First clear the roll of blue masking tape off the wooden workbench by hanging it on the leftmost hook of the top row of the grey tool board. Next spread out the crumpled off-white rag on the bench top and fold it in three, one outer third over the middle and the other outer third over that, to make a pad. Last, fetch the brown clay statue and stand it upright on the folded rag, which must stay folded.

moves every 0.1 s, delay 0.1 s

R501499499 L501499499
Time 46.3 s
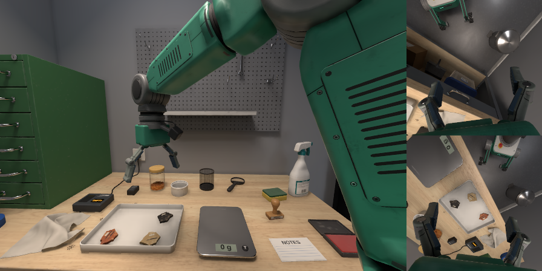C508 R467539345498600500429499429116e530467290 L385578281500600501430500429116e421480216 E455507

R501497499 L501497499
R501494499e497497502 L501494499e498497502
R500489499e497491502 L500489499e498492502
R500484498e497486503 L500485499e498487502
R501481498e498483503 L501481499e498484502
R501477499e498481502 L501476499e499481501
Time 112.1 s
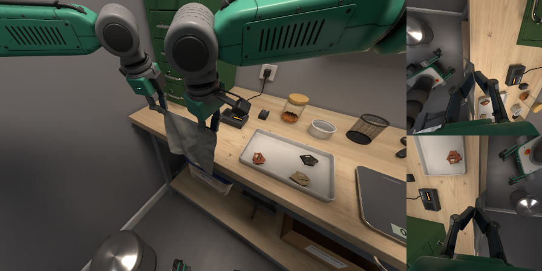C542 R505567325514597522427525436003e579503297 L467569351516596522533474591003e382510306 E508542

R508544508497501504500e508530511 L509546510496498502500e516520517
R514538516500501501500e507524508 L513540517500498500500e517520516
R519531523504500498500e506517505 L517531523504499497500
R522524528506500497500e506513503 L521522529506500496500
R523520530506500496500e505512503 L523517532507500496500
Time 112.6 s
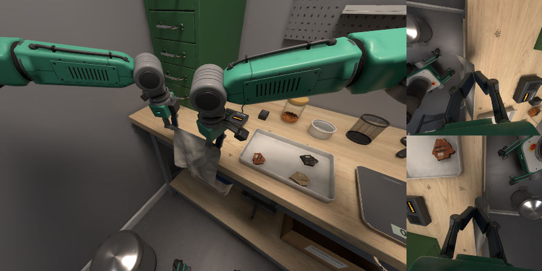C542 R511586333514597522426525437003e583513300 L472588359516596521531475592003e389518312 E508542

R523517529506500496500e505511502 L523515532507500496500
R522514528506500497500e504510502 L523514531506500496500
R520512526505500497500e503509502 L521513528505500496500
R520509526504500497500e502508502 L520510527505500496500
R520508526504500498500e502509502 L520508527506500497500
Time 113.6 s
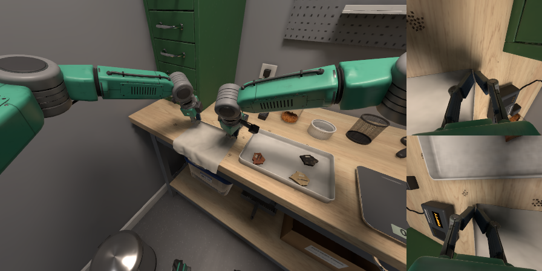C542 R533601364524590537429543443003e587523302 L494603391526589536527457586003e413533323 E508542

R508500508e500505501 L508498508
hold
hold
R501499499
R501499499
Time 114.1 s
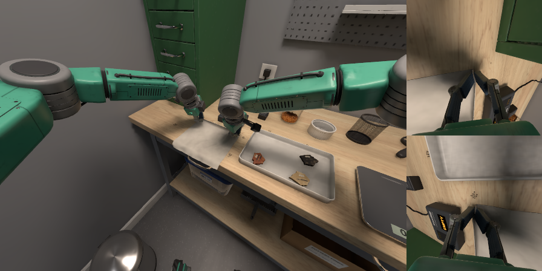C542 R535601367525589538430544444003e587523302 L496603394527588539527455585003e415534323 E508542

L500498499
hold
hold
R500499499
hold
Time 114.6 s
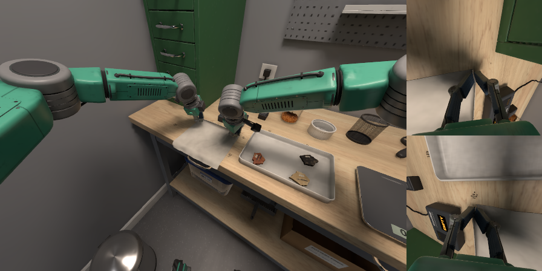C542 R535601367525589538430544444003e587524302 L496603394527588539527455585003e415534323 E508542

hold
hold
R500498498
hold
hold
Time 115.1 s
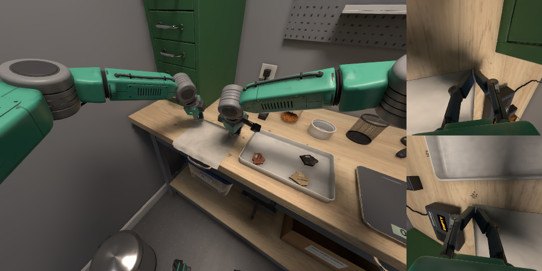C542 R534601367525589538430544444003e587524302 L496603394527588539527455585003e415534323 E508542

hold
hold
hold
hold
hold
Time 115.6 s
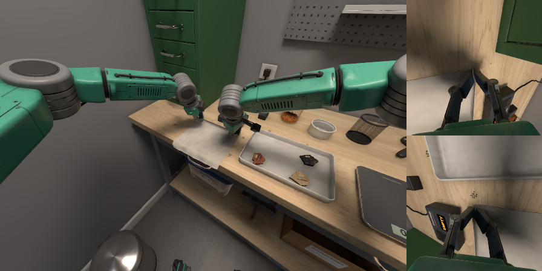C542 R534601367525589538430544444003e587524302 L496603394527588539527455585003e415534323 E508542

hold
hold
hold
hold
hold
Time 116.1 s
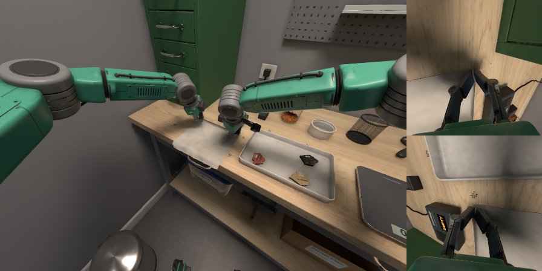C542 R534601367525589538430544444003e587524302 L496603394527588539527455585003e415534323 E508542

hold
hold
hold
hold
hold
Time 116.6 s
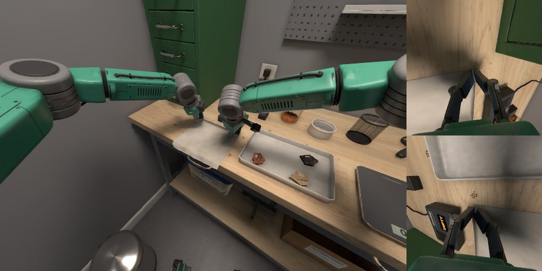C542 R534601367525589538430544444003e587524302 L496603394527588539527455585003e415534323 E508542

hold
hold
hold
hold
hold
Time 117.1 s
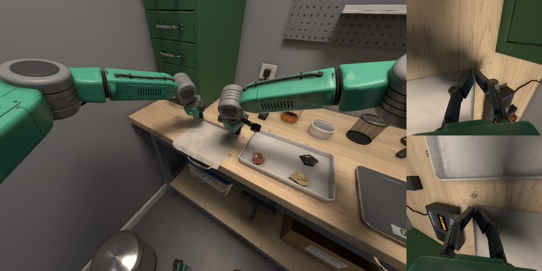C542 R534601367525589538430544444003e587524302 L496603394527588539527455585003e415534323 E508542

hold
hold
hold
hold
hold
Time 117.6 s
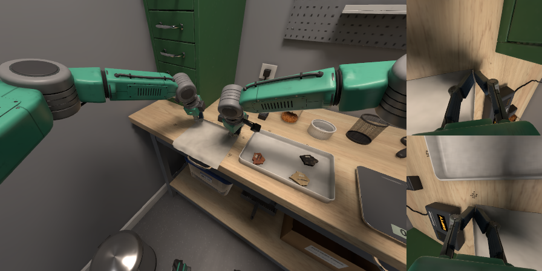C542 R534601367525589538430544444003e587524302 L496603394527588539527455585003e415534323 E508542

hold
hold
hold
hold
hold
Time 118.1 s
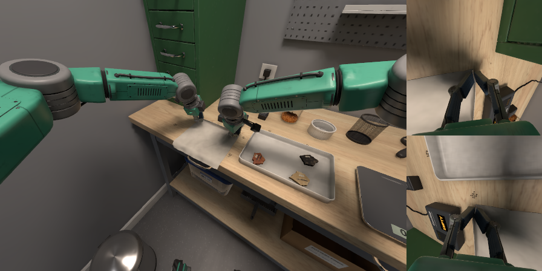C542 R534601367525589538430544444003e587524302 L496603394527588539527455585003e415534323 E508542

hold
hold
hold
hold
hold
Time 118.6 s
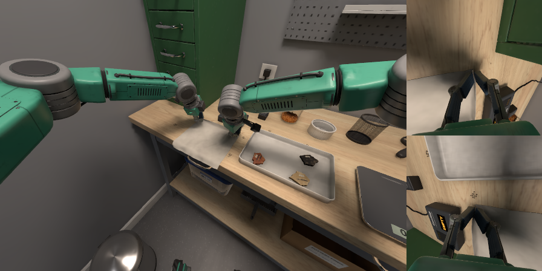C542 R535601367525589538430544444003e587524302 L496603394527588539527455585003e415534323 E508542

hold
hold
hold
hold
hold
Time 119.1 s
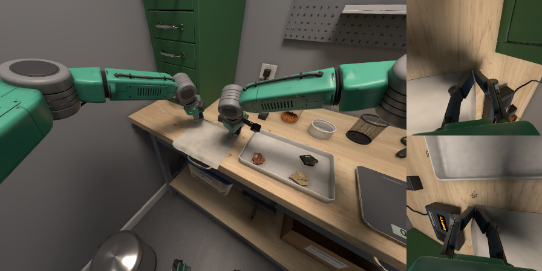C542 R534601367525589538430544444003e587524302 L496603394527588539527455585003e415534323 E508542

hold
hold
hold
R501498501 L501498500500499500500
R501497502501500499500 L502497502
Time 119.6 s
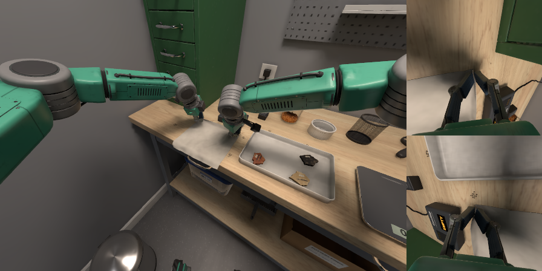C542 R535601367525589538430544444003e587524302 L496603394527588539527455585003e415534323 E508542

R500498501
R499497499 L500497499
R497491495 L498492494
R493484491 L495484490
R490480486 L492478486
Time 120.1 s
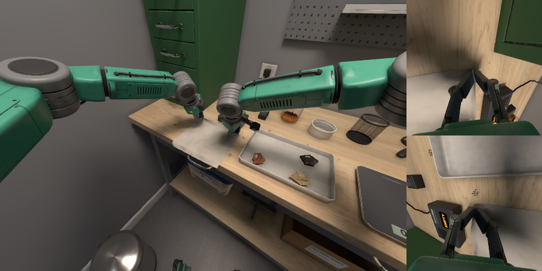C542 R533599367526588539430545444003e586522302 L496601393527588539526455585003e415533323 E508542

R489480482 L490477483
R488483479501500499500e497492499 L487481480500500499500
R487487478502500499500e495494499 L486486478501500498500e475494493
R486493477502500498500e492495500 L485493476503500498500e474498493
R485497477503500497500e488496501 L486501475503500498500e475501493
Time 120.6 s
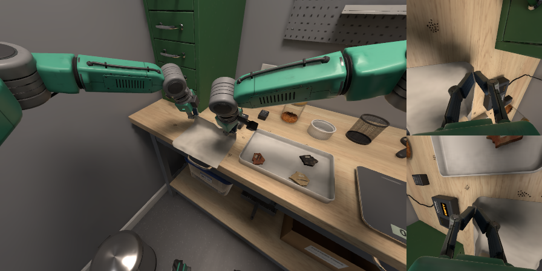C542 R526591356527587541431548445003e584515301 L488592383529587541525452584003e401525319 E508542

R485502478504500497500e485498502 L487504477504500497500e476502492
R486508479505500497500e483503502 L487509478505500497500e477506492
R489512483505500497500 L489511482505501497500
R491513487505500497500 L493512486504501497500
R495514491504500497500 L496514490504500497500
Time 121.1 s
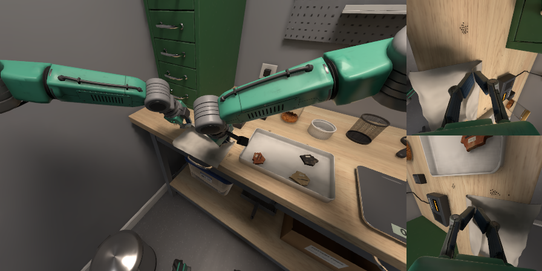C542 R519596347532581549434556450003e576515302 L482597373534581548522444580003e390527315 E508542

R497514494503500498521 L498514493504500498521
R499508497502500499500 L500509496502500499500
hold
hold
hold
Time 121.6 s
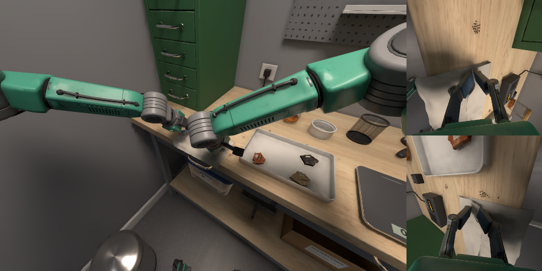C542 R519600346534579551435559452023e573517302 L482602372535579550521441578019e389530315 E508542

hold
R501499498 L499499499
R507497493 L493498502
R512494486e513497499 L486495504
R508489478e510494498 L480490500
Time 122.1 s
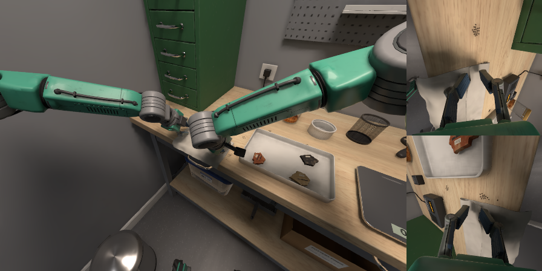C542 R521599343534579551435559452024e575516302 L479601373535579550521441578024e386530314 E508542

R497485471e500491497 L479485490
R484482465e487490497 L479482475
R474483463500499499507e477491498 L481482464501500500506
R476491471502495495500e471494499 L486489464505502500500
R483499482505490490514e469497498 L491498470509505500514e478510485
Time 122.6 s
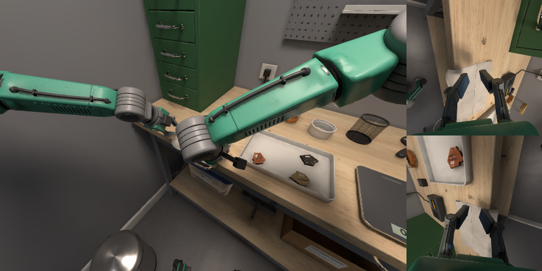C542 R513592328534577553439561450024e569511301 L468594361536577553522438576024e373527305 E508542

R488506489506488487500e468501498 L495506476512507500500e481518488
R489509490506487487512 L497508481514508500510e484520489
R489509490506487488500 L499509483514508500500e486521490
R490510491505488489503 L500511484513507500503
R493508494504491492500 L500509488511506500500
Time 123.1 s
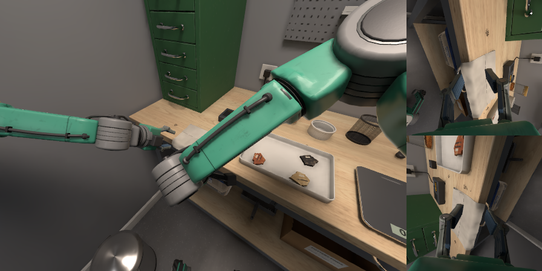C542 R507597323536563569466578447048e552511299 L467599352544563564530423556048e365537299 E508542

R496505496503494495500 L500505492508504500500
R499502497501497497500
hold
R501499499500500500500
hold
R501500499500500500503 L501499500500500500505
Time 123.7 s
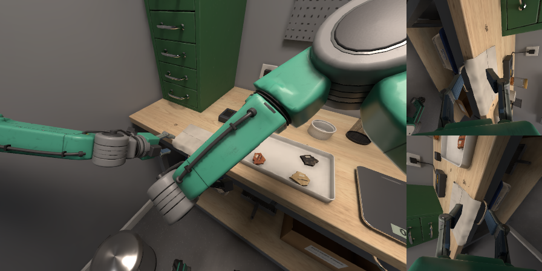C542 R505599322535559572474580447048e548512298 L467600350546559566532419549048e364540298 E508542

R501503504 L502504505
R501507510500500501506 L503511511500500501512
R503510515 L505515516
R505510516500500501506 L507516518
R506506516e506508504 L510510517
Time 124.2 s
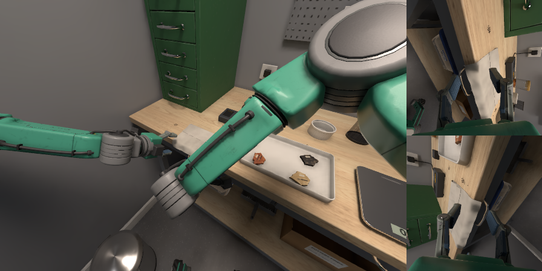C542 R506603327535560572473580447055e549515299 L468606355546559566533419549060e368543302 E508542

R507502514500500500495e508506503 L511502514501501500492
R507499510 L507496507
R505497504501499500484 L502494501500500500483
R501496499 L499493496
R499497496500500500473 L497494493500500500473
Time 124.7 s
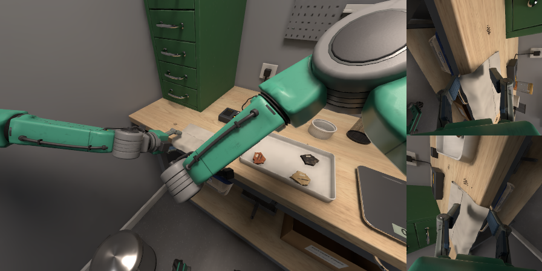C542 R508603332534559573473580447054e552515300 L471606360546559566533419549056e370542304 E508542

R497497495 L496496492
R497498493500500500491 L496496492500500500487
R498500493 L496498492
R498501494 L496499493
R499501496 L498499495
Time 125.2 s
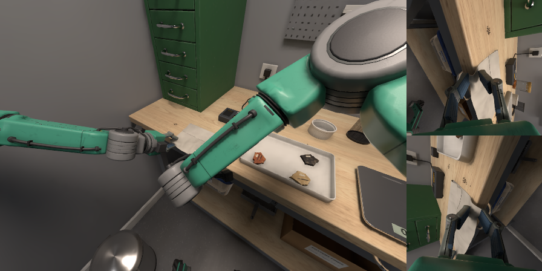C542 R507603330534560573473580447020e550515299 L468605357546559566533419549020e367542301 E508542

hold
hold
R501498499500500501480 L501499499500500500480
hold
hold
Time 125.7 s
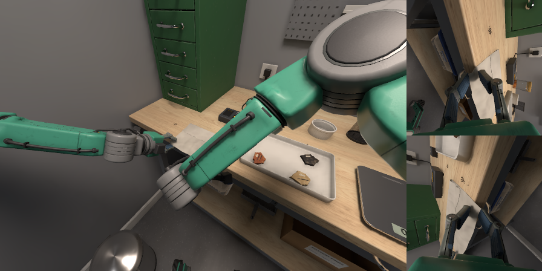C542 R506604329534560573473580447020e550515299 L468605356547559566533419549020e367542301 E508542

hold
hold
hold
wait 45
R503491501497504503500 L503490501496499502500
R505482504494508506500 L504481504492497503500
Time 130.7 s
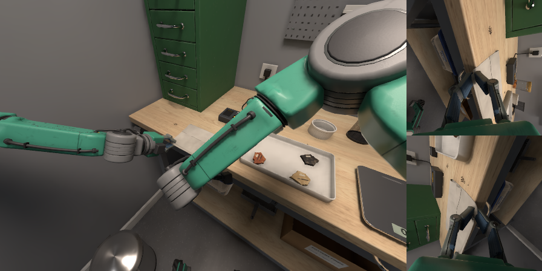C542 R506604329534560572472580446003e551514299 L468605356546560566533420550003e368540301 E508542

R507475507492511508500e524491503 L507473508489496504500
R507473508491512509500e527493503 L508473509487496505500
R509476511489510510500 L510475511486497507500
R511480513487506510500 L512480512485498509500e529466513
R512484516486503510500 L514483514484499510500e533471514
